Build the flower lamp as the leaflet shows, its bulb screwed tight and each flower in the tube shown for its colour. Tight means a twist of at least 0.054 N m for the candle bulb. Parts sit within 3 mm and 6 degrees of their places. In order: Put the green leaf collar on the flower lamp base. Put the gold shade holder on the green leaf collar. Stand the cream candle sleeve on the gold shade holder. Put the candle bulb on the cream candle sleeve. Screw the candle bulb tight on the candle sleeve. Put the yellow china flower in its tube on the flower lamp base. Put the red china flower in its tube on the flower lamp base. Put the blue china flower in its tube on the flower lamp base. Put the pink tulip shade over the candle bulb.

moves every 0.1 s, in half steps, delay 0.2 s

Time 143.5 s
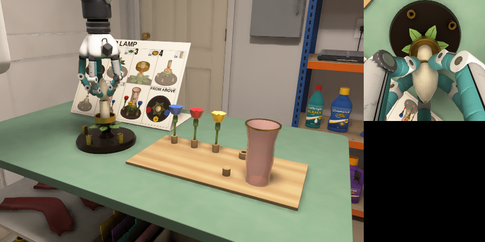C519 R450549448500600500431500573028t500478647i522492647m514518647r487517647l480493647e440417373

R498498498500606500500
R498498498502604502500i494505497
R498498498502604502500
R498498500500606500500
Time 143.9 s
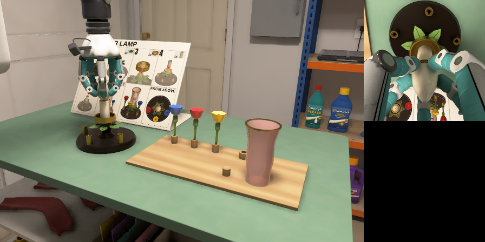C519 R450549448500600500504500600028t500478647i521492647m513518647r486517647l480492647e440417373

R498498500500606500500
R498496500502604500500
R498496500502604500500
R500496500502606500500
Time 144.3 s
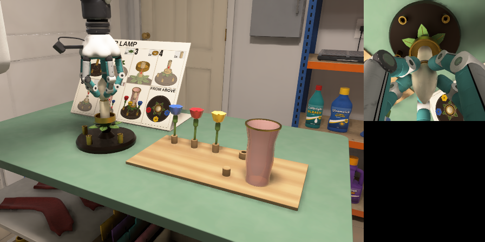C519 R449549448500600500567500574029t500478646i521493647m513519647r486517647l479493647e440418373

R500496500502606502500
R500496500502604502500m499494498l507504497
R500496500502604500500
R500496500500606500500
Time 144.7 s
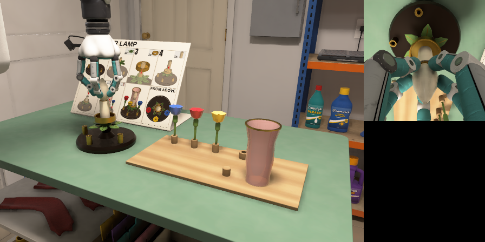C519 R449550448500600500600500504029t500478646i521493647m513519647r486518647l480493647e440417373

R500496500500606500500
R500498500502606500500
R500498500502604500500
R502498500500604500500
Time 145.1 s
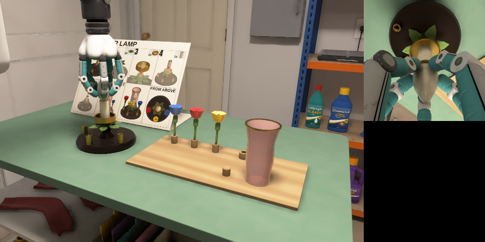C519 R449550448500600500573500431029t500479646i521493647m514519647r487518647l480494647e440418373

R502498500500602500500
R502498500502570500500
R502498498502528500500
Rm496494497l506502497
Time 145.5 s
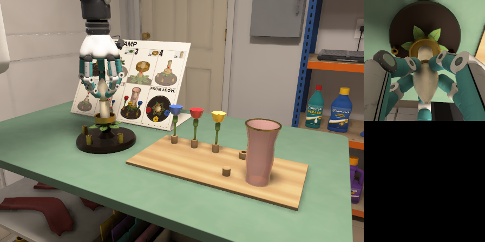C519 R449550448500600500511500401029t500479646i522493647m514519647r487518647l480494647e440418373

hold
Ri495503497m497495497r503494497
Rt500501500i498501499m499498499r501498499l502501499
R502498496t500499500i501500500m501500500r500501500l500501500
Rm501500500l499500500
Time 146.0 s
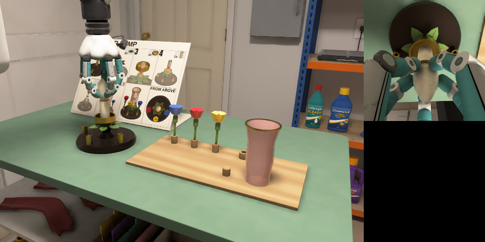C519 R449550448500600500510500401030t500478647i522493647m514520647r486519647l479494647e440418373

R502498496500498500500t500499500i501500500m501501500r500501500l499500500
R502498496500466500500t500499500i501500500r500501500l499500500
R502496496500426500500t500498500i502499500m502502500r499502500l498500500
R502496496500406500500t500495500i504498500m503503500r497504499l494498499
R502498496500402500500t500495500m502502500r497503499l495498499
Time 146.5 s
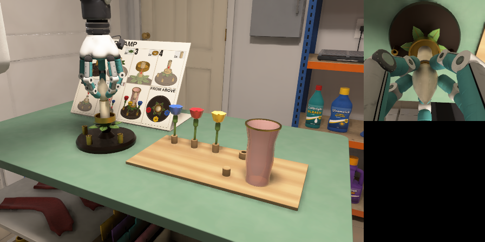C519 R449550448500600500537500407033t500477647i523493647m515521647r486520648l478493648e440417373

R502498498500400500500t500497500i502499500
R502498498500400500500l499499500
R502498498500400500500m499500500
R502498498500402500500
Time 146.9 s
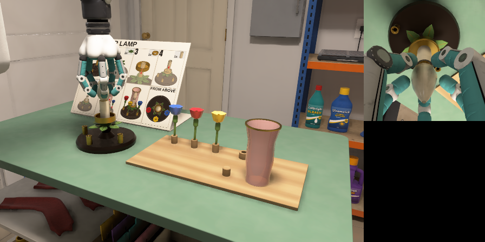C519 R450550448500600500594500466041t500472647i526491647m517523647r483523647l473491647e440417373

R500498498500402500500
R500498496500404500500
R502498496500434500500
R502496498500474500500
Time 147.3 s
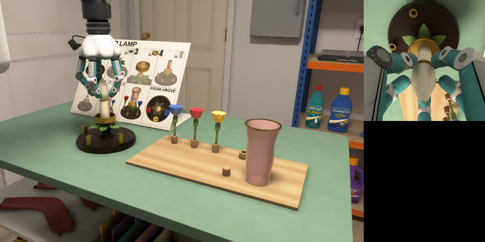C519 R450550448500600500596500529040t500472647i526491647m516523647r483523647l473491647e440417373

hold
R500498498500500500500
Rt500501500i498501500m499498500r501499500l501500500
Rt500505500i495502500m497495500r503496500l504502500
Ri494502499l505502500
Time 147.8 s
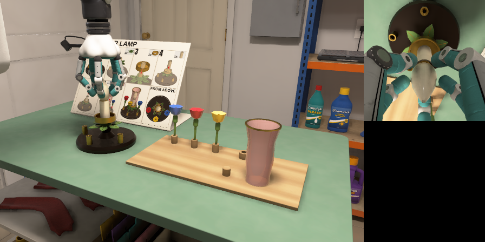C519 R450549448500600500591500540039t500473647i526491647m516522647r484523647l474491647e440418373

Rt500505500i494502499m496495499r503496500l505502500
Rt500501500i494502500m496495500r503496500l505502500
Ri499500500m498497500r503496500l505502500
Rt500503498i497501498m498497498r502497498l503501498
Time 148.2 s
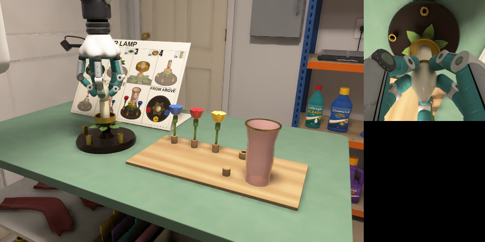C519 R450549448500600500592500540030t500476647i521493648m513518648r486519647l478493647e440418373

Rt500506498i494502496m496495496r503496497l506502497
Rt500505498i494502497m497496497r502497497l504501497
hold
hold
R502498498500518500500
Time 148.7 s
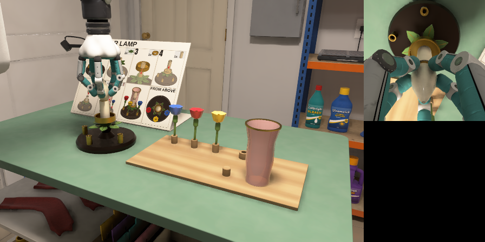C519 R450550448500600500592500540029t500477647i521493647m513518647r486519646l479493647e440418373

R502498498500542500500
R502498498502554500500
R502498498502558500500
R502496498500558500500l505502498
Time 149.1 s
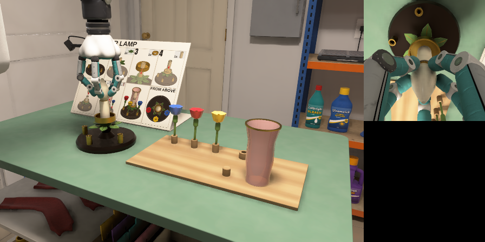C519 R450550448500600500599500516029t500477647i521493647m513517647r486519646l478493646e440418373

R502498498500556500500m497495497r503496498
R500498498500554500500
R500496496500554500500
R502496496502556500500
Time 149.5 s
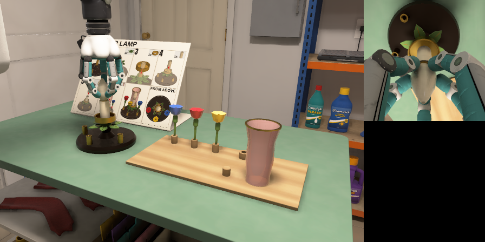C519 R450550448500600500595500468029t500477647i520493647m513517647r486519646l478493646e440418373

R502496496502556500500
R500496496500556500500
R500496498500556500500
R500496498500556500500i495503497m495496497l505500498
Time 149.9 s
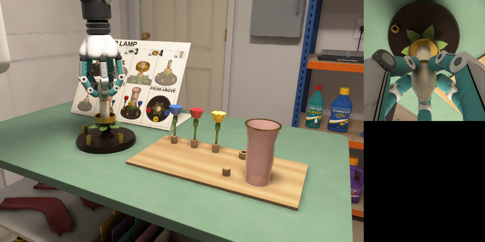C519 R450550448500600500577500436029t500477647i521492647m514517647r487519646l479494646e440417373

R500498498500556500500
R500498498500556500500i496504497m494497497r501494498l506498498
R500496496502554500500
R500498496502542500500
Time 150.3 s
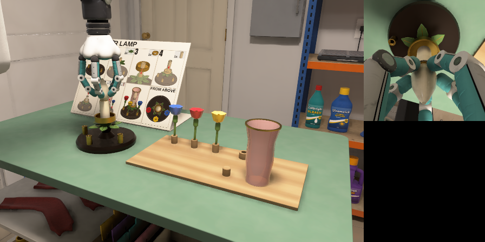C519 R450550448500600500543500410029t500478646i520492646m515516647r488520646l479494646e440418373

R500498498500498500500i497505499m492498498
hold
Ri497506498m493497497r500494498
hold
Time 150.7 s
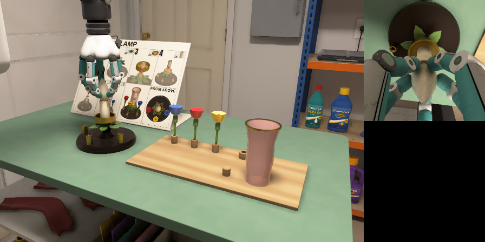C519 R450550448501600500535500406029t500478646i520492646m513518647r487519646l479493646e440418373

hold
R500496496m495496497r501495498l504500498
Rt500501499i499502499m498498499r501498499l502500499
Rt500499500i500500501m500500501r500501500l499500500
Ri501500500m500501500
Rt500499500m500501500r499501500
R502498496t500499500i501500499m500501499l499499500
Rt500498500i502500499m501502499r498501500l498499500
Rt500495500i506498500m504505500r496504500l494498500
Rt500493500i508498500m505506500r496505500l493498500
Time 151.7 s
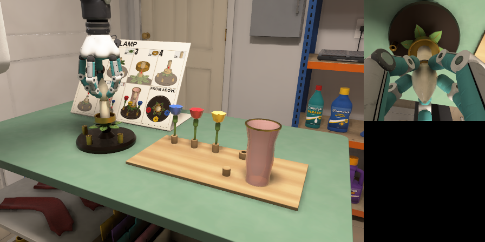C519 R450550448501600500535500406033t500476646i522492646m514520647r486521647l478492646e440417373

Rl494498500
hold
Rl498500500
R500494496t500498500m501501500r499501500l498500500
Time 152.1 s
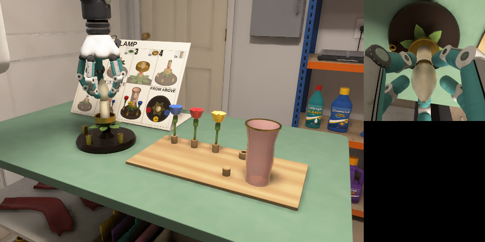C519 R450550448501600500535500406045t500470646i529490646m518525647r482525647l472490646e440417373

R502476496i501500500
R502456498
R502432498
R510420494
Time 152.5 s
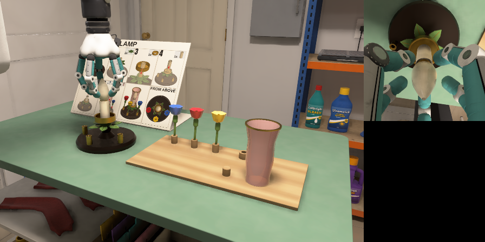C519 R450546448501600500535500406049t500468646i530490646m519526647r481526647l470490646e440415371

R546440485500498500500
R584474475500494500500
R601500470
R601512470500496500500
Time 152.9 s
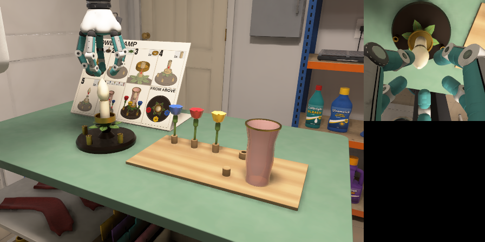C519 R459533445501600501537500407049t500467646i531490646m519526647r481526647l469490646e444408365

R599518470500494500500
R601516470500494500500
R603518470500494500500
R603518470500494500500
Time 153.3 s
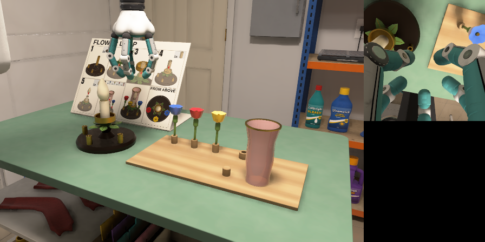C519 R478536440500600501540500408049t500467646i531490646m519526647r481526647l469490646e454410364

R601518470
R601516470500496498500
R603512468500494498500
R603512468500494500500
